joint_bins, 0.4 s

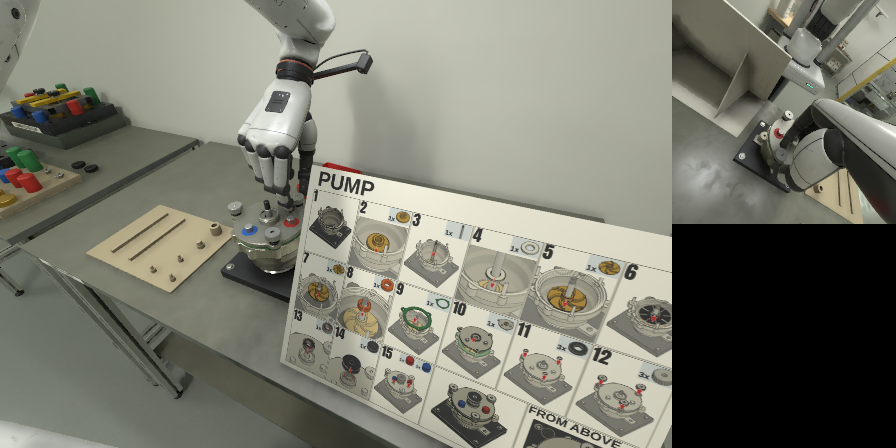R joints 4 46 69 -40 128 143, 595 -39 1001, 0 -1 -100, -97 24 0, 17, tips 21 40 176, 22 94 178, 9 62 100, -14 58 88, -31 56 79. Torso joints 586. Camera 136 -216 1321, 76 17 -63, 18 -98 -5

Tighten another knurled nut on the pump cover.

120 127 130 107 129 97 30 128 128 128 128 127 128 127 128 130 128 127 130 128 128 130 128
